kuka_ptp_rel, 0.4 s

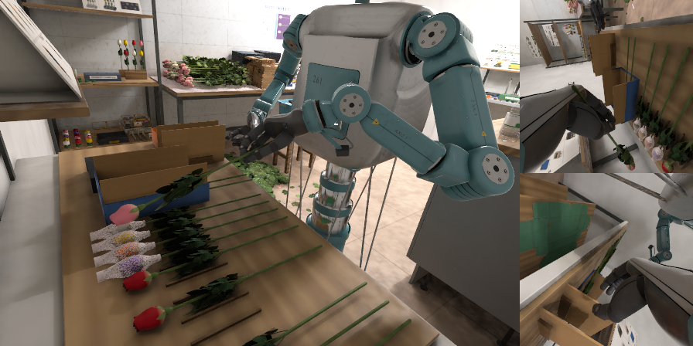R joints -43 49 -8 129 9 8 -68, 318 -225 889, 97 0 -26, -1 100 -4, 29, tips 15 24 124, 21 68 125, 4 69 125. L joints 19 39 -24 130 44 -56 -62, 478 145 993, 81 0 -59, 0 100 0, 0, tips 15 -43 123, 21 -52 125, 4 -50 125. Torso joints 338. Base. Camera 767 604 1219, -51 -74 -43, -84 54 7

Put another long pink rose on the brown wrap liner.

R: GRIP(29.0)
L: PTP_REL {A1 5.47, A2 -16.44, A3 -11.74, A4 -0.27, A5 -18.28, A6 -10.05, A7 5.69}
